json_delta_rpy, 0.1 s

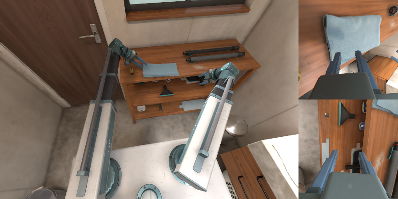R 542 -454 907, 52 13 -85, 86 -4 51, 44. L 720 -73 936, 0 -69 -73, -8 -73 68, 30. Camera 30 -11 1557, 53 -8 -85, -15 -99 0

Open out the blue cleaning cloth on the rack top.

{"right": {"position": {"x": 6.8, "y": 7.5, "z": 5.4}, "rotation": {"roll": 2.2, "pitch": -1.5, "yaw": 0.4}}, "left": {"position": {"x": -1.3, "y": 0.3, "z": 0.8}, "rotation": {"roll": -0.3, "pitch": -4.7, "yaw": -4.1}, "grip": 0.46}}
